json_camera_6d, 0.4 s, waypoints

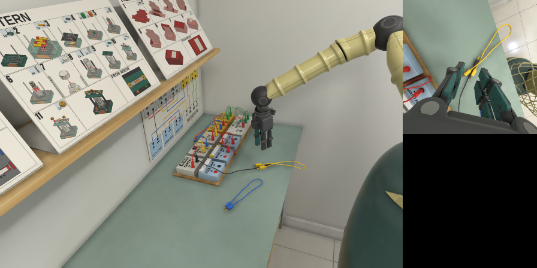R 279 39 1290, 15 83 54, 44 43 -79, 33. Base. Camera 1647, -6 -86 -51
{"arm": {"position": [0.279, 0.039, 1.290], "rotation": [0.886, -0.352, 0.300, 0.439, 0.435, -0.786], "gripper": 0.033}, "base": [0.000, 0.000, 0.000]}

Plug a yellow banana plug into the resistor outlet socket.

{"arm": {"position": [0.284, 0.076, 1.300], "rotation": [0.987, -0.138, -0.079, 0.002, 0.508, -0.861], "gripper": 0.036}, "base": [0.000, 0.000, 0.000]}
